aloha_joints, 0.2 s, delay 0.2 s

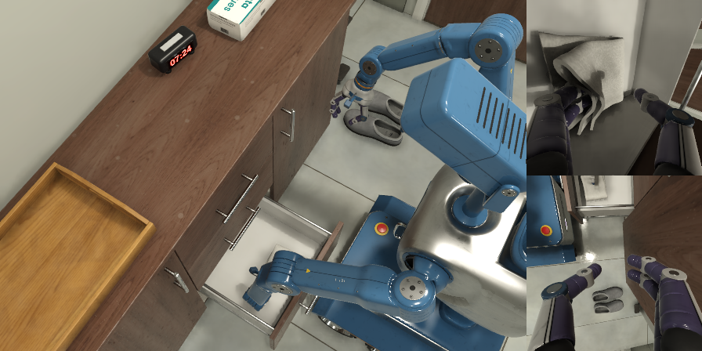R joints 164 14 119 2 -37 -6, 483 -216 612, 15 24 -96, 99 -3 14, 36, tips 0 -27 145, 12 26 147, -12 26 146. L joints 75 14 64 69 -54 12, 458 174 168, 0 -73 -68, 0 -68 73, 56, tips 0 37 146, 12 -36 147, -12 -36 147. Torso joints 287. Camera 213 629 1955, 25 -36 -90, -85 -53 -2
[1.314, 0.249, 1.117, 1.211, -0.938, 0.204, 0.44, 0.000, 0.037, 0.146, 0.012, -0.036, 0.147, -0.012, -0.036, 0.147, 2.868, 0.239, 2.071, 0.042, -0.641, -0.102, 0.28, 0.000, -0.027, 0.145, 0.012, 0.026, 0.147, -0.012, 0.026, 0.146, 0.287]

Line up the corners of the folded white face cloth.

[1.322, 0.282, 1.117, 1.178, -0.953, 0.208, 0.45, 0.000, 0.038, 0.145, 0.012, -0.036, 0.147, -0.012, -0.037, 0.147, 2.868, 0.240, 2.071, 0.041, -0.641, -0.102, 0.29, 0.000, -0.027, 0.145, 0.012, 0.027, 0.147, -0.012, 0.027, 0.146, 0.287]
